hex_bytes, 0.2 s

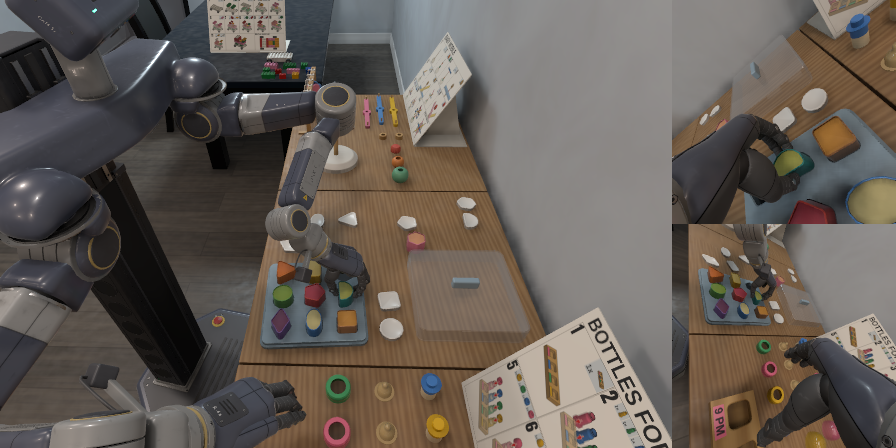R -125 546 186, 0 100 0, 68 0 73, 96, tips 15 -12 123, 21 106 124, 4 106 125, -13 107 122, -28 104 102. L 12 718 543, 0 100 1, -100 0 -5, 27, tips 16 -25 124, 24 -67 125, 7 -67 125, -10 -43 56, -22 -41 51. Camera 759, -1 68 73, 100 2 0

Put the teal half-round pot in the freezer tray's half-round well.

80080080080080080000080080080080080080080080080080080080080080080080080180D800800800DFF800800800800800800800800800800800800800800800
